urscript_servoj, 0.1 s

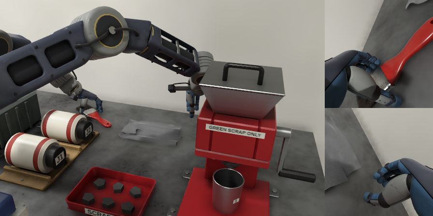R joints 23 70 -20 53 -115 -48 94, 849 -420 121, 0 -1 -100, 95 31 0, 32, tips 12 17 104, 18 61 105, 4 62 105, -10 62 102. L joints -12 79 -13 53 -114 -25 107, 910 5 13, 0 0 -100, -87 50 0, 75, tips 13 4 105, 18 -83 105, 3 -84 105, -10 -83 102. Torso joints 665. Camera -31 -596 580, 85 27 -45, 30 -95 1
servoj([0.3939, 1.2152, -0.3499, 0.9250, -2.0020, -0.8407, 1.6465]) # right
rq_move(155) # right
set_thumb([0.012, 0.017, 0.104]) # right
set_index([0.018, 0.061, 0.105]) # right
set_middle([0.004, 0.062, 0.105]) # right
set_ring([-0.010, 0.062, 0.102]) # right
servoj([-0.2031, 1.3726, -0.2278, 0.9266, -1.9888, -0.4390, 1.8696]) # left
rq_move(17) # left
set_thumb([0.013, 0.004, 0.105]) # left
set_index([0.018, -0.083, 0.105]) # left
set_middle([0.003, -0.084, 0.105]) # left
set_ring([-0.010, -0.083, 0.102]) # left
set_torso([0.665])

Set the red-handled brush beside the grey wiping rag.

servoj([-0.2026, 1.3734, -0.2285, 0.9255, -1.9893, -0.4396, 1.8693]) # left
rq_move(21) # left
set_index([0.018, -0.081, 0.106]) # left
set_middle([0.003, -0.082, 0.106]) # left
set_ring([-0.010, -0.081, 0.102]) # left
